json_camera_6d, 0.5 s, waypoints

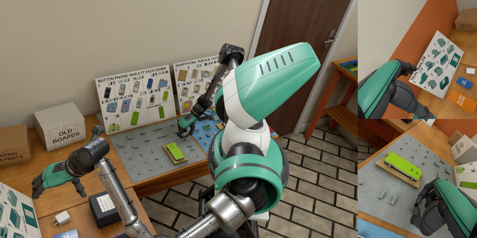R 31 99 1835, -8 81 58, -89 20 -40, 1, tips 18 34 107, 19 56 108, 6 45 63, -10 43 56, -22 42 51. L -326 201 960, -10 76 64, 99 13 0, 96, tips 15 12 123, 21 -106 124, 4 -106 125, -13 -107 122, -28 -104 102. Base. Camera 2098, 11 -76 -64
{"right": {"position": [0.031, 0.099, 1.835], "rotation": [0.439, 0.551, -0.709, -0.895, 0.197, -0.401], "gripper": 0.001, "thumb": [0.018, 0.034, 0.107], "index": [0.019, 0.056, 0.108], "middle": [0.006, 0.045, 0.063], "ring": [-0.010, 0.043, 0.056], "little": [-0.022, 0.042, 0.051]}, "left": {"position": [-0.326, 0.201, 0.960], "rotation": [0.085, -0.639, 0.764, 0.991, 0.135, 0.003], "gripper": 0.096, "thumb": [0.015, 0.012, 0.123], "index": [0.021, -0.106, 0.124], "middle": [0.004, -0.106, 0.125], "ring": [-0.013, -0.107, 0.122], "little": [-0.028, -0.104, 0.102]}, "base": [0.000, 0.000, 0.000]}

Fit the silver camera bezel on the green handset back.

{"right": {"position": [0.015, 0.097, 1.813], "rotation": [0.439, 0.552, -0.709, -0.895, 0.197, -0.400], "gripper": 0.000, "thumb": [0.018, 0.039, 0.104], "index": [0.019, 0.052, 0.106], "middle": [0.006, 0.045, 0.063], "ring": [-0.010, 0.043, 0.056], "little": [-0.021, 0.041, 0.051]}, "left": {"position": [-0.326, 0.201, 0.960], "rotation": [0.085, -0.639, 0.764, 0.991, 0.135, 0.003], "gripper": 0.096, "thumb": [0.015, 0.012, 0.123], "index": [0.021, -0.106, 0.124], "middle": [0.004, -0.106, 0.125], "ring": [-0.013, -0.107, 0.122], "little": [-0.028, -0.104, 0.102]}, "base": [0.000, 0.000, 0.000]}
